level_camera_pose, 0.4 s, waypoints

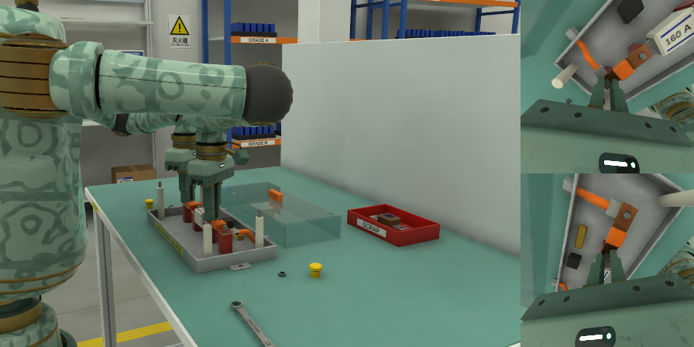R -100 323 1025, 0 100 0, -45 0 -89, 12. L -172 324 1163, 0 100 0, -44 0 -90, 12. Base. Camera 392, 0 22 97, 100 0 0
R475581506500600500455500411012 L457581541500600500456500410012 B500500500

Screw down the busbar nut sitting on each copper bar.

R475581506500600500411500454000 L457581541500600500411500454000
